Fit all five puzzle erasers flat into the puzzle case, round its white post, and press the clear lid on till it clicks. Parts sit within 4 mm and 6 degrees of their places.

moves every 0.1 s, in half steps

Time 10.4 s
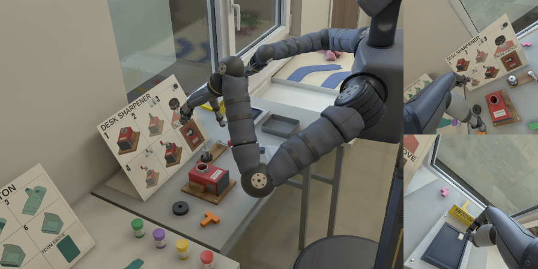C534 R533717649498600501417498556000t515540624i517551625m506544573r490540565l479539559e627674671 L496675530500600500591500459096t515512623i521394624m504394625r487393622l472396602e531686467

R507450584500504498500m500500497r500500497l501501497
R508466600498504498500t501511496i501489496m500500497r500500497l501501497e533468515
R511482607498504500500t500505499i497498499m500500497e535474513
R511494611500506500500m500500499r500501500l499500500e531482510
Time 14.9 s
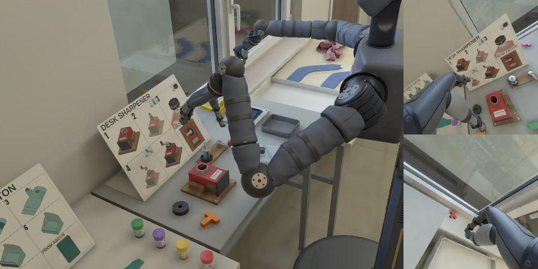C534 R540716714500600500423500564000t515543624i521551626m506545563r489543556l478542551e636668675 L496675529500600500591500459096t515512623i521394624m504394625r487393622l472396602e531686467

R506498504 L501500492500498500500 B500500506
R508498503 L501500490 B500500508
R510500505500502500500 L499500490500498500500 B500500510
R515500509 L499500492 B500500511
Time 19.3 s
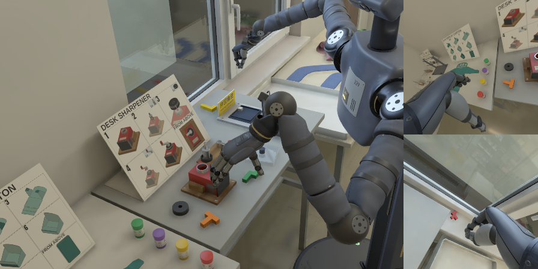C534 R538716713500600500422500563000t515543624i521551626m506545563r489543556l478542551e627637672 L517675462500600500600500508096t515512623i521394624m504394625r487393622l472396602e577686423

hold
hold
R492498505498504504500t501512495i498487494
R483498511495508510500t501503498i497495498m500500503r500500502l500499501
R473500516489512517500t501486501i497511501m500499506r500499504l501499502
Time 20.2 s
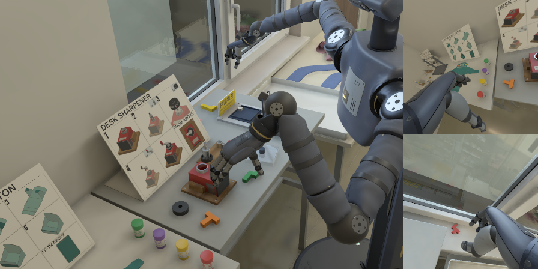C534 R527716720475596487435493575027t515517624i515576626m506543573r490541563l479540558e622642673 L517675462500600500600500507096t515512623i521394624m504394625r487393622l472396602e577686423

R464502523482516524500i500503499r500500502
R464504525482516524500
R464504525482516524500r500499501
R464504523482516522500
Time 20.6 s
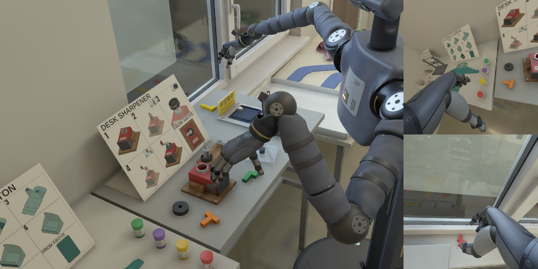C534 R518717725456587478446494584029t515516624i515578625m506543574r490541565l478539559e616648674 L517675462500600500600500507096t515512623i521394624m504394625r487393622l472396602e577686423

R464502523481516520500r500499501
R464502521481514520500
R465502519481512520500
R475500514487508515500
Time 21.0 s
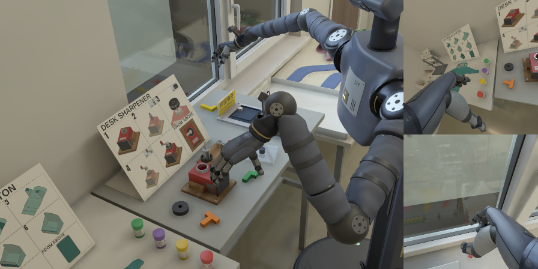C534 R510717729442577472455499589029t515516624i515578625m506543574r490540566l478540559e607653673 L517675462500600500600500508096t515512623i521394624m504394625r487393622l472396602e577686423

R487500509493506509500
R494498504496504504500
hold
hold
hold
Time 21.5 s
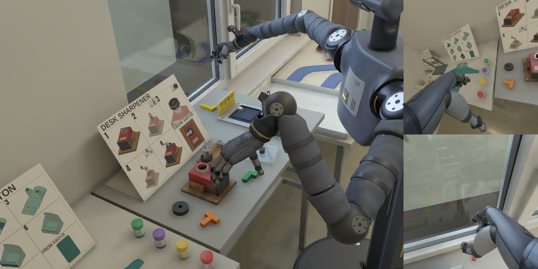C534 R508717730439574471456499590029t515516624i515578625m506543574r490540566l478540559e605655672 L517675462500600500600500508096t515512623i521394624m504394625r487393622l472396602e577686423

hold
R500502500 L500502500
R500510500e498512500 L500510500e500512500
R500522500e500524500 L500524500e500524500
R500536500e500534500 L500534500e500534500
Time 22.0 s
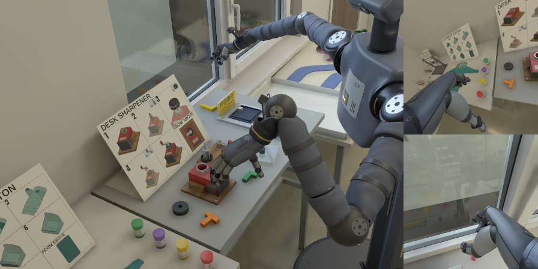C534 R508719730440574471456499590029t515516624i515578625m506543574r490540566l478540559e604658672 L517678462500600500600500507096t515512623i521394624m504394625r487393622l472396602e577689423

R500544500e496540500 L500544500e504542500
R500546500e496542498 L500546500e506544500
R500540500e496538498 L500542498e504538498
R500538500e498538500 L500538498e500538498
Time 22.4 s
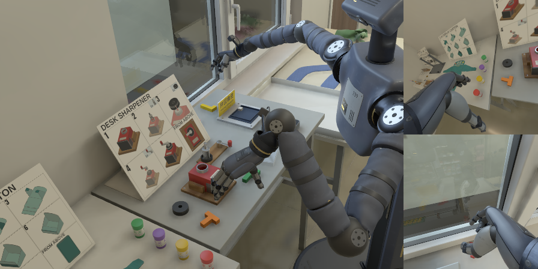C534 R508729730440574471456500590029t515516624i515578625m506543574r490540566l478540559e604666672 L517688462500600500600500508096t515512623i521394624m504394625r487393622l472396602e578698423

R500540500e500542500 L500542500e500542500
R502540500e502540500 L500540500e498540500
R500542500e500542500 L500540500e500542500
R500538500e500542500 L502538500e498540500
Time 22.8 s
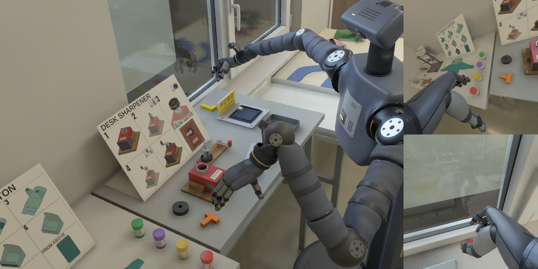C534 R508738730439574471457499590029t515516624i515578625m506543574r490540566l478540559e604676672 L517697462500600500600500508096t515512623i521394624m504394625r487393622l472396602e578707423

R502542498e500542500 L502542500e500542500
R500540500e500542500 L500542500e500542500
R500542500e498542500 L500542500e500542500
R500542500e500542500 L500540500e500540500
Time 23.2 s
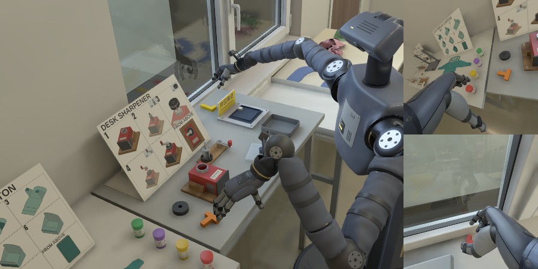C534 R508748730440574471456499590029t515516624i515578625m506543574r490540566l478540559e604685672 L517706462500600500600500508096t515512623i521394624m504394625r487393622l472396602e578717423

R500538500e500540500 L500538500e498540500
R502540500e500542500 L500540500e500540500
R500536500e500540500 L500540500e500540500
R500532500e502536500 L500532500e496534500
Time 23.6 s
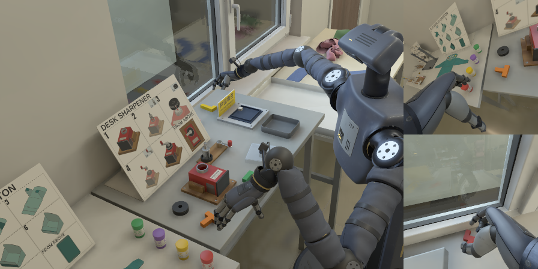C534 R509757730440574471456500590029t515516624i515578625m506543574r490540566l478540559e604694672 L517715462500600500600500507096t515512623i521394624m504394625r487393622l472396602e578726423

R500518500e504526502 L500518500e492524501
Le494510502
hold
hold
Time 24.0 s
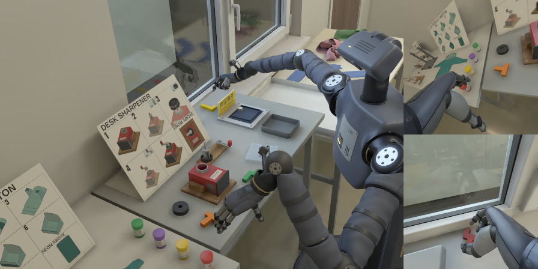C534 R508759730439574471456499590029t515516624i515578625m506543574r490540566l478540559e605697672 L517717462500600500600500508096t515512623i521394624m504394625r487393622l472396602e577728424

hold
hold
R498516498
R498532498
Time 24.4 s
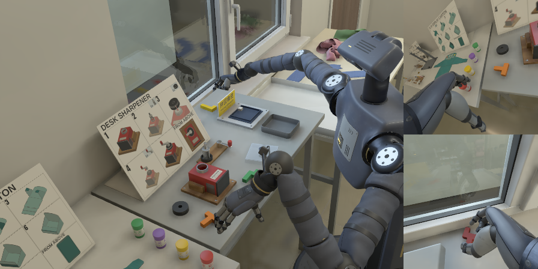C534 R508761730439574471456499590029t515516624i515578625m506543574r490540566l478540559e604698672 L517718462500600500600500508096t515512623i521394624m504394625r487393622l472396602e577729424

R496544498
R498548500
R500540498498500498500
R502526500
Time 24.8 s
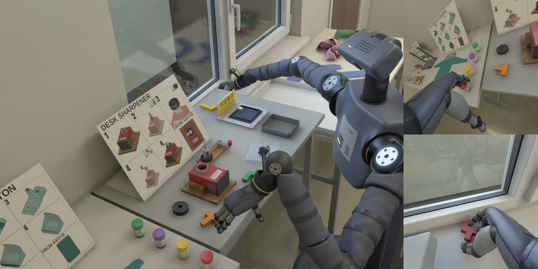C534 R508770730440574470456501590029t515516624i515578625m506543574r490540566l478540559e600704671 L517718462500600500600500508096t515512623i521394624m504394625r487393622l472396602e577729423

R500510500
hold
hold
R500502500
R500504500
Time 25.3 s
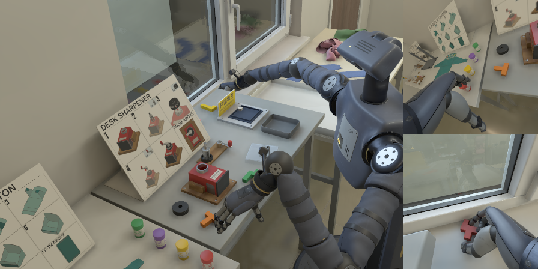C534 R508771730440574471456501590029t515516624i515578625m506543574r490540566l478540559e600705670 L517718462500600500600500508096t515512623i521394624m504394625r487393622l472396602e577729423

hold
hold
hold
Rt500505500i500495500
hold
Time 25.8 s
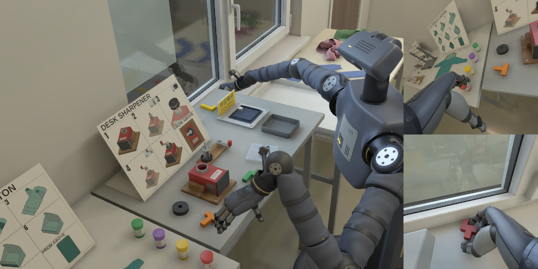C534 R508772730440574470456501590026t515518624i515575625m506543574r490540566l478540559e599706670 L517718462500600500600500508096t515512623i521394624m504394625r487393622l472396602e577729423

Rt500505500i500495500
Rt500504500i500495500
Rt500504500i500495500
Rt500504500i500495500
Rt500503499
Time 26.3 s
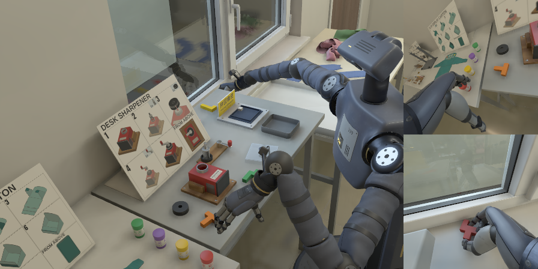C534 R508772730440574471456501590019t516523625i515570626m506543574r490540566l478540559e599706670 L517718462500600500600500508096t515512623i521394624m504394625r487393622l472396602e577729423

Rt500511497i501488497m500500498r500500498l501500499
Rt501519495i503480494m500500497r500500497l501500497
Rt501522494i503478493m500500497
Rt502523494i503478493m500500497r500500497l501500498
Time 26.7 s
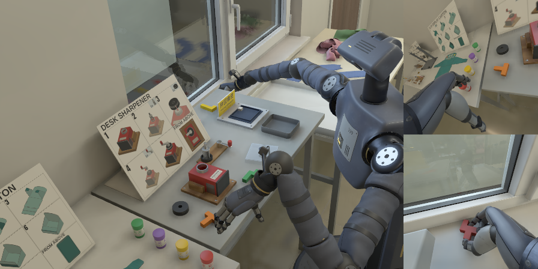C534 R508772730440574471456501590017t515524624i515568625m507543571r490540563l479540557e599706670 L517718462500600500600500508096t515512623i521394624m504394625r487393622l472396602e577729423

Rm500500497r500500497l501500498
Rm500500497l500500498
Rm500500497r500501497l500500498
hold
R500496500m500500497r500501497l500501498 L500498498
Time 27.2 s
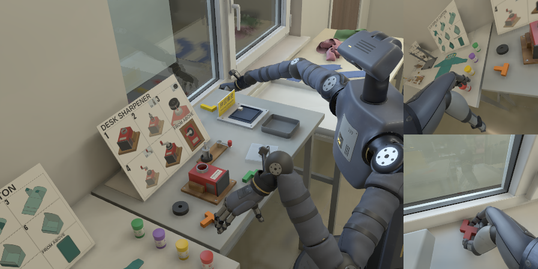C534 R508772730440574470456501590017t515524624i515568625m507543566r490541559l479540554e599706670 L517718462500600500600500508096t515512623i521394624m504394625r487393622l472396602e577729423

R500488500e504494500 L500490498e500490500
R502476500e504482500 L500476500e500476500
R502466500m500501498r500501499l500501499e500466500 L502464500e502464500
R500456500e500456500 L502456500e500458500
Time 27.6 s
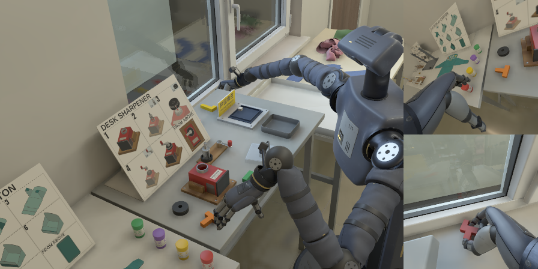C534 R508767730440574471456501590017t515524624i515568625m507544564r490541557l478541552e600701670 L517713462500600500600500507096t515512623i521394624m504394625r487393622l472396602e577724423

R500448500e504450502 L500450500e494452500
R500452500m500501500r500501499l500501499e504454502 L500454500e496456500
R500458500e502460500 L500460500e500460500
R500460500e500462500 L500460500e500460500
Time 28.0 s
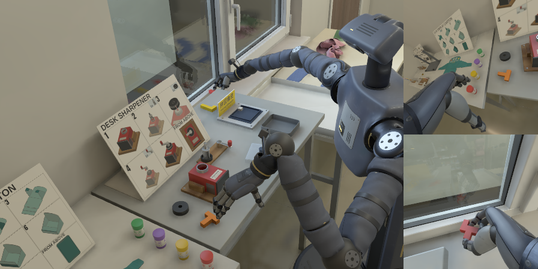C534 R508756730440574471456500590017t515524624i515568625m507545563r490542556l478542551e600691671 L517702462500600500600500507096t515512623i521394624m504394625r487393622l472396602e576714424

R500460500e500460500 L500460500e500460500
R500460498e502460500 L500460500e500460500
R500458500e502458500 L500458498e500460500
R500462500e500462500 L500462498e500462500
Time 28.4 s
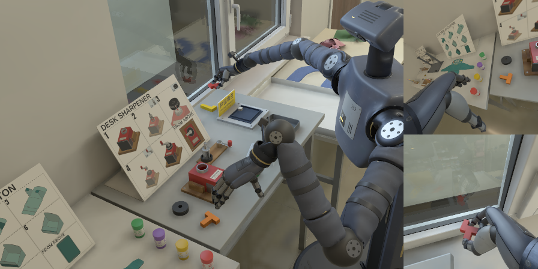C534 R508747730440574471456501590018t515524624i515568625m507545563r490543556l478542551e601682671 L517693462500600500600500508096t515512623i521394624m504394625r487393622l472396602e576705424

R500464500e500464500 L500466500e502466500
R500466500e500464500 L502466500e502466500
R500464500e500464500 L502464500e500464500
R500464500e502466500 L500464500e500464500
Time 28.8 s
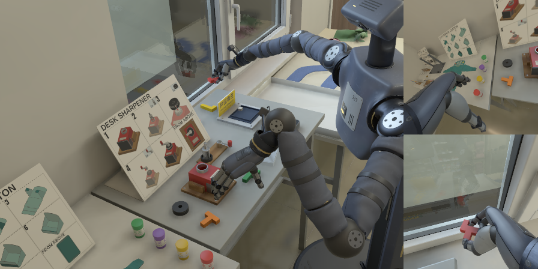C534 R508739730440574471456501590018t515524624i515568625m507545563r490543556l478542551e600674671 L517685462500600500600500508096t515512623i521394624m504394625r487393622l472396602e576697423

R502464500e500466500 L500466500e500466502
R500462500e500462500 L500462500e500464502
R500464500e500462500 L500464500e502462500
R500472498e496468498 L500472500e506468498
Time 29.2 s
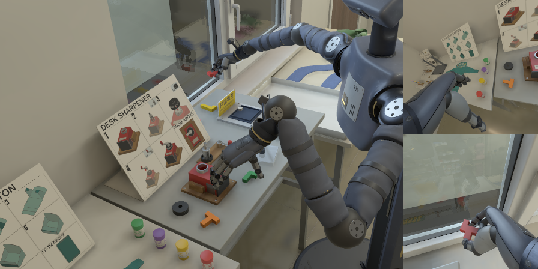C534 R508731730440574471456500590018t515524624i515568625m507545563r490543556l478542551e600666671 L517677462500600500600500508096t515512623i521394624m504394625r487393622l472396602e576689424

R500484498e496482498 L500486500e508480499
Re498492498 L500496498
hold
R500498502
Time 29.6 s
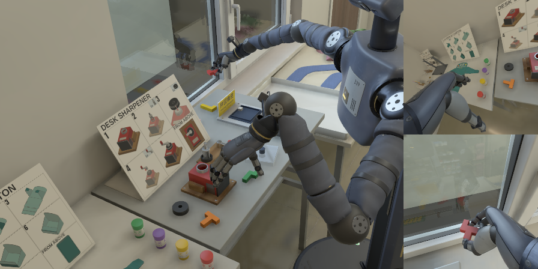C534 R508729730440574470456501590018t515524624i515568625m507545563r490543556l478542551e600664670 L517676462500600500600500508096t515512623i521394624m504394625r487393622l472396602e577686423

hold
hold
R501496490504500494500
R501494482507500485500
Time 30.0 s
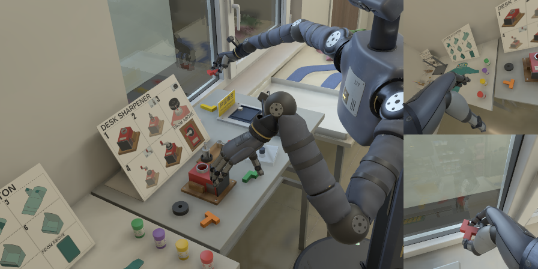C534 R508729729442576471456501590018t515524624i515568625m507545563r490543556l478542551e600662671 L517675462500600500600500508096t515512623i521394624m504394625r487393622l472396602e577686423

R502494478511500483500
R502494476511500481500
R502494476508500479500
R502494476510498477500
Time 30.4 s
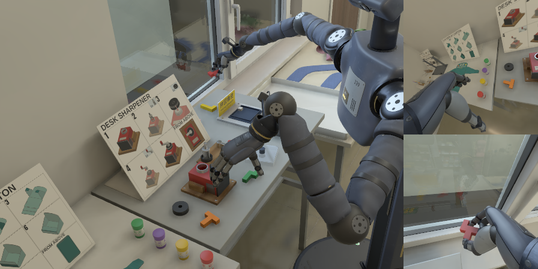C534 R509729724453585477456501590017t515524624i515568625m507545563r490543556l478542551e603656672 L517675462500600500600500508096t515512623i521394624m504394625r487393622l472396602e577686423

R504494472512498475500
R503494468514500475500
R501492464516500471500
R499490462518500469500
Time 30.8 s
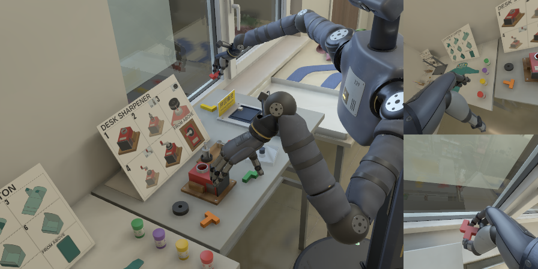C534 R510728717472595486456501590018t515524624i515568625m507545563r490543556l478542551e604654672 L517675462500600500600500508096t515512623i521394624m504394625r487393622l472396602e577686423

R499492460518500469500
R499496460518500469500
R499498462517500467500
R501498462515500467500
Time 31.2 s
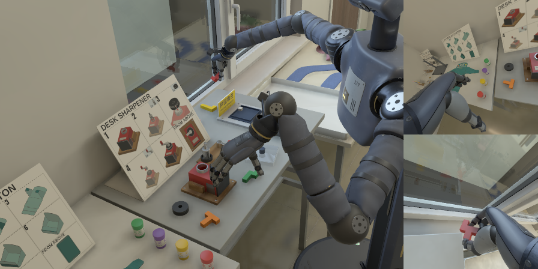C534 R511727709496600499456499590018t515524624i515568625m507545563r490543556l478542551e599655671 L517675462500600500600500508096t515512623i521394624m504394625r487393622l472396602e577686423

R501498460516500469500e461500491
R503500462515500467500e457502485
R501498462515498467500
R503506462515500467500
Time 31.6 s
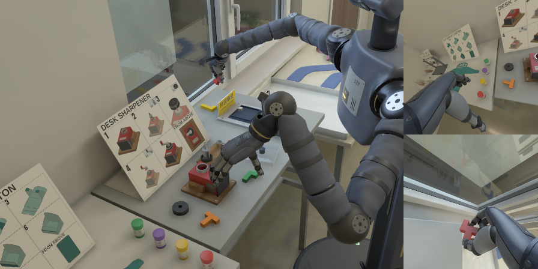C534 R512726701521597511456500590018t515524624i515568625m507545563r490543556l478542551e591656669 L517675462500600500600500508096t515512623i521394624m504394625r487393622l472396602e577686423

R501506462518500469500
R501504462517500467500
R503504462515500467500
R503506462516500469500
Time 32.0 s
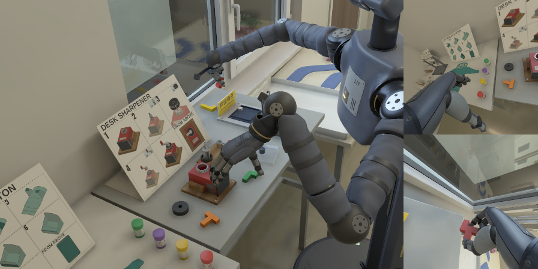C534 R513727693544587522456500590018t515524624i515568625m507545563r490543556l478542551e580659663 L517675462500600500600500508096t515512623i521394624m504394625r487393622l472396602e577686423

R503506464515500467500e445510466
R501514466516500469500
R500528470514500475500
R502540478510500479500
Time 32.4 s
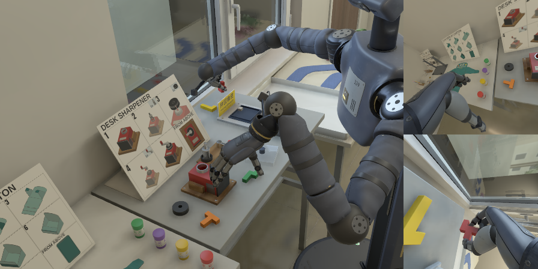C534 R514730686562572531456499590018t515524624i515568625m507545563r490543556l478542551e569663656 L517675462500600500600500508096t515512623i521394624m504394625r487393622l472396602e577686423

R501538488
R500530496
R500520500
R500512500
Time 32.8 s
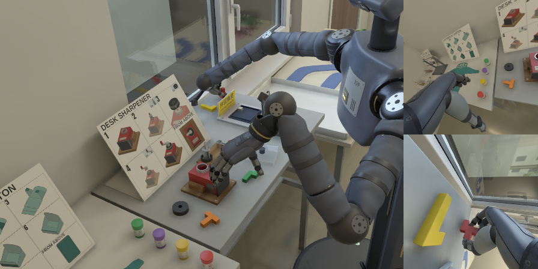C534 R514737685566568532456500590018t515524624i515568625m507545563r490543556l478542551e565667652 L517675462500600500600500508096t515512623i521394624m504394625r487393622l472396602e577686423

hold
hold
Rt503519495i503481495
Rt501508498i501492498
Rt500499500i500501500
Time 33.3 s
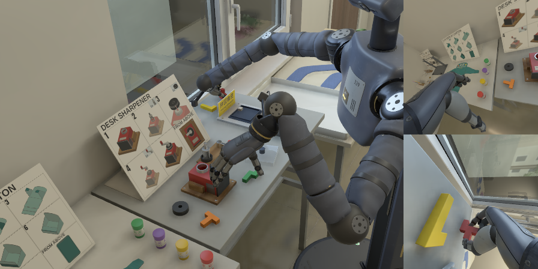C534 R514738685566568532456500590018t515524624i515569625m507545563r490543556l478542551e565667652 L517675462500600500600500508096t515512623i521394624m504394625r487393622l472396602e577686423

Rt500498500i500502500
Rt500497500i500503500
Rt500496500i500503500
Rt500492500i500508500m500499504r500500503l501498502
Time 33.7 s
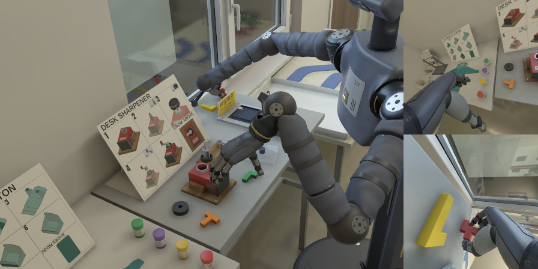C534 R514738685566568532456500590023t515520624i515572625m507545563r490543556l478542551e565667652 L517675462500600500600500508096t515512623i521394624m504394625r487393622l472396602e577686423

Rt500494500m500499506r500499504l500499502
Rm500500506r500498507l500499504
Rm500500506l500499503
Rm500499505r500500503l501498505
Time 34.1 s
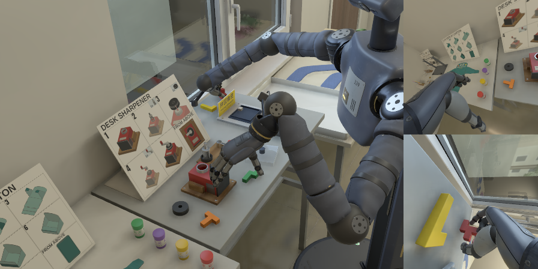C534 R514738685566568532456500590032t515515624i515579625m507544570r490541563l478540555e565667652 L517675462500600500600500508096t515512623i521394624m504394625r487393622l472396602e577686423

R502498500498500504500r500500502l501499504
R502494500495500512500r500500502l501499503
R504492502490500521500m500500501
R506490504486500527500r500500502l500500501
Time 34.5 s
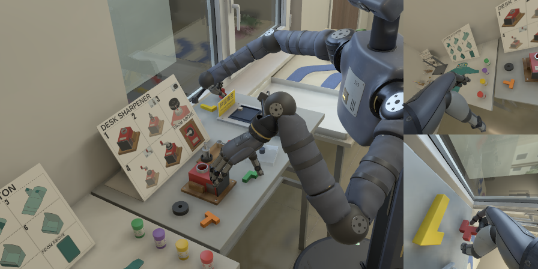C534 R514737685559575530456499590032t515514624i515579625m507543574r490541565l479539559e570665656 L517675462500600500600500508096t515512623i521394624m504394625r487393622l472396602e577686423

R506488504484500531500
R506488504483500533500
R506490504482500531500
R506492504484500531500
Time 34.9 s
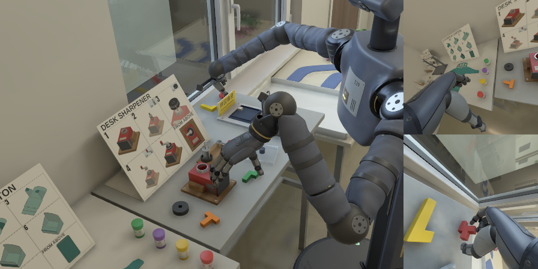C534 R515735685539590520456499590032t515514624i515579625m507543574r490541566l479539560e582661664 L517675462500600500600500507096t515512623i521394624m504394625r487393622l472396602e577686423

R506494504484500531500
R506494504484500531500
R504494502484502531500
R506498502482502531500
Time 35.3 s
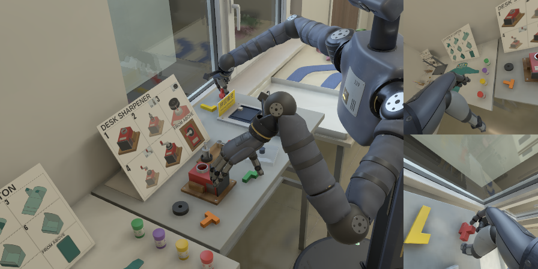C534 R515734685516598509457499590032t515514624i515579625m507543574r490541566l479539560e594658670 L517675462500600500600500507096t515512623i521394624m504394625r487393622l472396602e577686423

R506498504483500533500
R506498506485500533500
R506500504484500531500
R506502504484500531500
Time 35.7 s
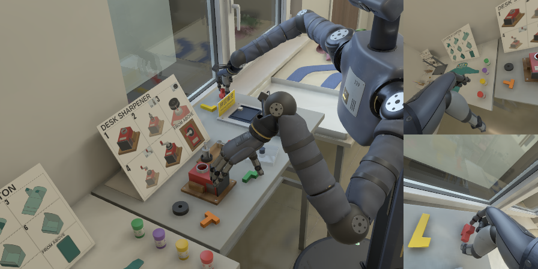C534 R516734685490599497457499590032t515514624i515579625m507543574r490541566l479539560e605654672 L517675462500600500600500507096t515512623i521394624m504394625r487393622l472396602e577686423

R508504503484500531500
R508506503484500531500
R506506504482500531500
R506508504482500531500
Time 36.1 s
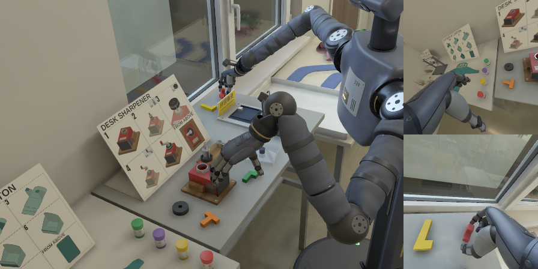C534 R516735686467593485457499590032t515514624i515579625m507543574r490541566l479539560e613651673 L517675462500600500600500507096t515512623i521394624m504394625r487393622l472396602e577686423

R506508504485500533500
R504508502485500533500
R504508502484502531500
R504508504484502529500e512512501 Le500498500
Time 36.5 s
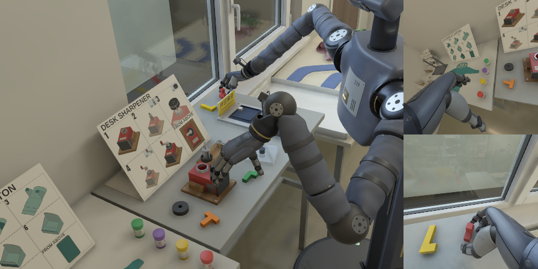C534 R516737686445580475458499591032t515514624i515579625m507543574r490541566l479539560e616650674 L517675462500600500600500507096t515512623i521394624m504394625r487393622l472396602e577686423

R505502508490500521500e520518500 Le500498500
R504496506495500512500e522520498
R504502502496500506500e524526498 L502500500e498502500
R500506494496500504500e518528497
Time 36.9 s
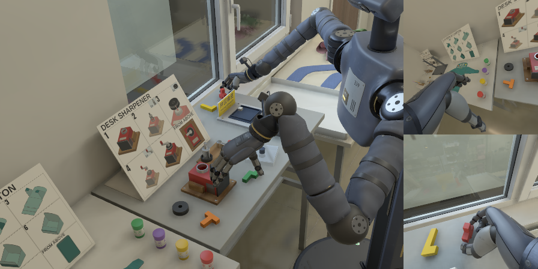C534 R517737687437572471458499591032t515514624i515579625m507543574r490541566l479539560e621655674 L517675462500600500600500507096t515512623i521394624m504394625r487393622l472396602e577686423

Re508520497
R500502498
hold
hold
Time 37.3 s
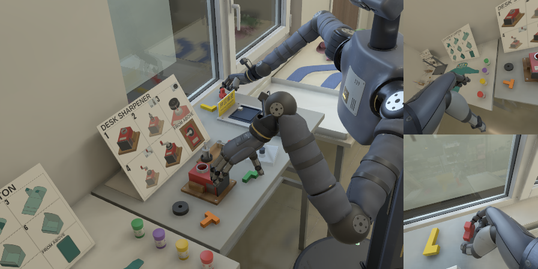C534 R517738686436571470458500591032t515514624i515579625m507543574r490541566l479539560e622657673 L517675462500600500600500508096t515512623i521394624m504394625r487393622l472396602e578686423

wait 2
Rt500503500i500497500
Rt500505500i500495500
Rt500505500i500495500
Rt500504500i500495500
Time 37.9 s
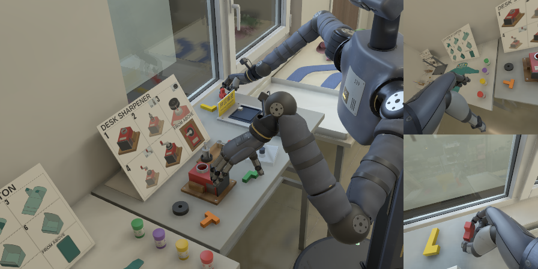C534 R517737686436571470458500591025t515519624i515574625m507543574r490541566l479539560e622657673 L517675462500600500600500508096t515512623i521394624m504394625r487393622l472396602e578686423

Rt500504500i500495500
Ri500495500
Rt500504500i500495500
Rt500504500i500494500
Rt500502499i501497499
